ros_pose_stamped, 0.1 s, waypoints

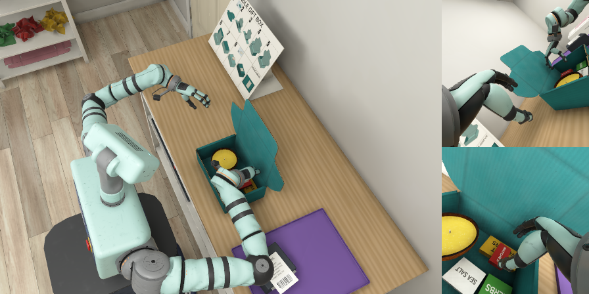R 507 18 934, 7 29 -96, 100 -1 7, 60, tips 13 3 104, 18 76 105, 4 76 105. L 465 328 1013, 41 -50 -77, -49 59 -64, 60, tips 12 -3 104, 18 -76 105, 3 -76 105. Base. Camera 142 -561 2202, 23 49 -84, 91 -41 1
right_pose: {position: {x: 0.5069, y: 0.0177, z: 0.9337}, orientation: {x: -0.698, y: -0.701, z: -0.127, w: 0.077}}
right_gripper: {position: 0.0602}
right_thumb: {thumb_x: 0.0127, thumb_y: 0.0032, thumb_z: 0.1043}
right_index: {index_x: 0.0179, index_y: 0.0757, index_z: 0.1054}
right_middle: {middle_x: 0.0036, middle_y: 0.0763, middle_z: 0.1048}
left_pose: {position: {x: 0.4652, y: 0.3283, z: 1.0126}, orientation: {x: -0.317, y: 0.884, z: -0.322, w: 0.115}}
left_gripper: {position: 0.0598}
left_thumb: {thumb_x: 0.0124, thumb_y: -0.0033, thumb_z: 0.1044}
left_index: {index_x: 0.0180, index_y: -0.0756, index_z: 0.1053}
left_middle: {middle_x: 0.0030, middle_y: -0.0756, middle_z: 0.1053}
base: {forward: 0.0000, left: 0.0000, turn_left: 0.000}

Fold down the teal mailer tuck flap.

right_pose: {position: {x: 0.4846, y: 0.0012, z: 1.0432}, orientation: {x: -0.595, y: -0.781, z: -0.184, w: -0.049}}
right_gripper: {position: 0.0483}
right_thumb: {thumb_x: 0.0127, thumb_y: 0.0101, thumb_z: 0.1043}
right_index: {index_x: 0.0179, index_y: 0.0719, index_z: 0.1054}
right_middle: {middle_x: 0.0036, middle_y: 0.0738, middle_z: 0.1048}
left_pose: {position: {x: 0.4648, y: 0.3289, z: 1.0131}, orientation: {x: -0.317, y: 0.884, z: -0.322, w: 0.117}}
left_gripper: {position: 0.0601}
left_thumb: {thumb_x: 0.0125, thumb_y: -0.0030, thumb_z: 0.1044}
left_index: {index_x: 0.0180, index_y: -0.0758, index_z: 0.1053}
left_middle: {middle_x: 0.0031, middle_y: -0.0758, middle_z: 0.1054}
base: {forward: 0.0005, left: -0.0010, turn_left: 0.001}
